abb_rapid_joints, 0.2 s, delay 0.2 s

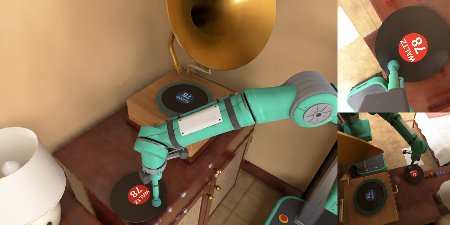R joints 50 51 14 54 -20 72 -50, 512 -541 19, 0 0 -100, -34 -94 1, 0. Torso joints 530. Camera 842 -208 839, -57 -49 -66, -65 76 0
MoveAbsJ [50.0,51.1,13.9,53.7,-20.4,72.1,-49.7], vmax, fine, tool0;
g_MoveTo 0.0;
Set_torso [530.0];

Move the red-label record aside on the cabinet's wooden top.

MoveAbsJ [49.7,52.0,14.5,53.6,-19.6,70.6,-49.2], vmax, fine, tool0;
